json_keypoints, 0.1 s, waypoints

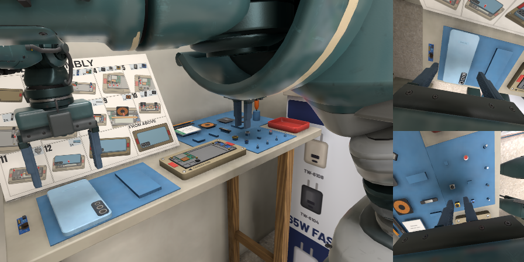R 386 -138 50, 0 0 -100, -100 -1 0, 24. L 362 341 74, 0 0 -100, 1 -100 0, 92. Base. Camera -116 395 271, 77 -56 -31, -60 -80 -6
{"right": {"points": [386.1, -137.8, 169.8, 408.4, -137.7, 49.8, 364.4, -138.1, 49.8]}, "left": {"points": [361.5, 340.4, 193.9, 362.1, 285.0, 73.7, 361.3, 396.6, 74.1]}, "base": [0.0, 0.0, 0.000]}

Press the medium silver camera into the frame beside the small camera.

{"right": {"points": [391.0, -155.5, 164.6, 413.2, -155.2, 44.7, 369.2, -155.6, 44.6]}, "left": {"points": [361.4, 339.4, 193.9, 361.4, 284.1, 73.6, 361.8, 395.6, 74.1]}, "base": [-0.6, 0.2, 0.000]}
